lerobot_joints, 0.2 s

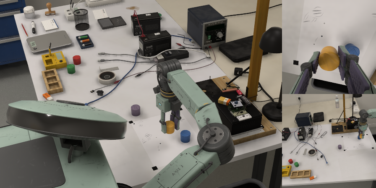R joints -8 109 -88 85 -71 94 -10, 560 444 96, 0 0 -100, 97 26 -1, 37. Torso joints 519. Camera 69 -756 1174, 25 77 -58, 94 -33 -4
{"j1.pos": -8.4, "j2.pos": 109.1, "j3.pos": -87.6, "j4.pos": 85.1, "j5.pos": -70.8, "j6.pos": 94.0, "j7.pos": -10.3, "grip.pos": 31, "t1.pos": 518.8}

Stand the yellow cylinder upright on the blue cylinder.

{"j1.pos": -8.9, "j2.pos": 108.7, "j3.pos": -88.3, "j4.pos": 81.3, "j5.pos": -71.7, "j6.pos": 94.5, "j7.pos": -13.7, "grip.pos": 23, "t1.pos": 518.8}
